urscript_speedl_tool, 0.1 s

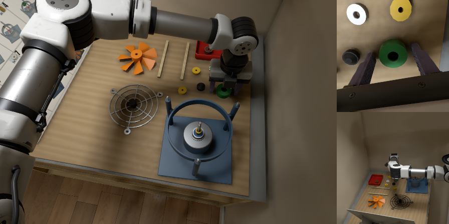R 142 579 360, 0 100 0, 99 0 -13, 66. Base. Camera 605, -6 90 44, 100 6 0

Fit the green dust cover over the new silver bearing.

speedl(in_tool([0.000, 0.000, -0.005, 0.00, 0.00, 0.00]), a=5)
rq_move(189)
set_base([0.000, 0.000, 0.00])
